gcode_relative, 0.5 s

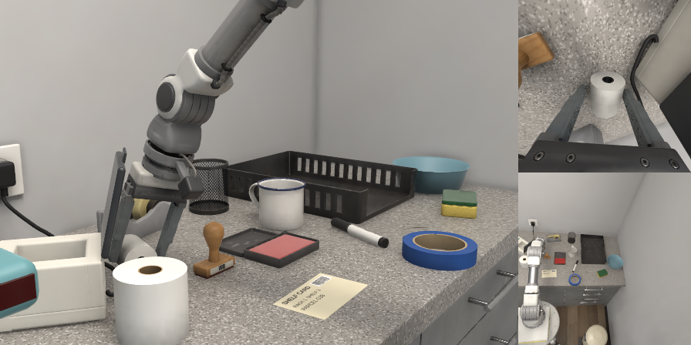R 704 43 29, 32 13 -94, 33 91 24, 60. Camera 58 560 333, 61 -76 -22, -78 -63 0

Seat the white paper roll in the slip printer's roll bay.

G91 G1 X0.1 Y-0.1 Z-0.4 A0.0 B0.0 C0.0 S45.0
